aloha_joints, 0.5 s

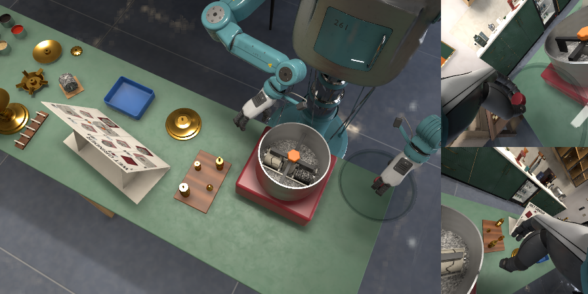R joints 69 31 -78 112 36 -112 109, 464 -162 321, 0 0 -100, 76 -65 0, 58, tips 15 10 125, 21 83 126, 4 83 125. L joints 30 48 -29 118 40 -77 30, 467 257 306, 0 0 -100, -98 21 0, 23, tips 16 -26 124, 22 -66 126, 5 -63 125. Torso joints 438. Base. Camera 986 8 1360, -35 -20 -92, -46 89 -2
[0.517, 0.846, -0.514, 2.060, 0.700, -1.349, 0.518, 0.24, 0.016, -0.026, 0.124, 0.022, -0.066, 0.126, 0.005, -0.063, 0.125, 1.204, 0.538, -1.365, 1.948, 0.630, -1.955, 1.907, 0.60, 0.015, 0.010, 0.125, 0.021, 0.083, 0.126, 0.004, 0.083, 0.125, 0.438, 0.000, 0.000, 0.000]

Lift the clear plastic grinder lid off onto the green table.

[0.348, 0.792, -0.567, 1.854, 0.544, -1.060, 0.479, 0.09, 0.019, -0.052, 0.116, 0.021, -0.050, 0.120, 0.005, -0.056, 0.122, 1.378, 0.270, -1.561, 1.710, 0.828, -1.967, 2.199, 0.61, 0.016, 0.010, 0.125, 0.021, 0.083, 0.126, 0.004, 0.083, 0.125, 0.438, 0.000, 0.000, 0.000]
